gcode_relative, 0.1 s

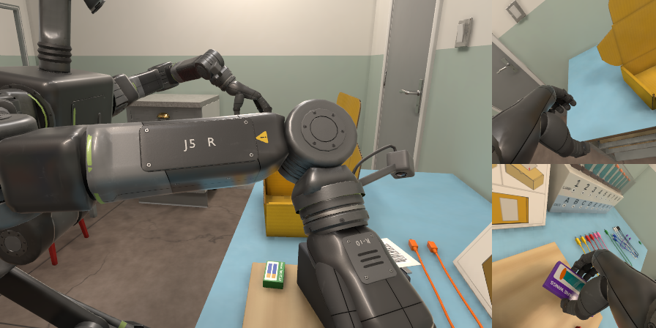R 616 -522 81, 0 0 -100, 41 -91 0, 49, tips 15 16 124, 21 80 125, 4 80 125, -12 80 122, -28 76 109. L 484 290 171, 16 -12 -98, -98 -11 -14, 70, tips 15 -4 125, 21 -89 126, 4 -89 125, -13 -90 121, -27 -90 109. Base. Camera 508 -766 356, -4 96 -29, 100 4 0

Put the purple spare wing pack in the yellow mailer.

T1 G91 G1 X0.1 Y0.0 Z17.4 A0.0 B0.0 C0.0 S34.0
T2 G91 G1 X0.0 Y0.0 Z0.0 A0.0 B0.0 C0.0 S69.8
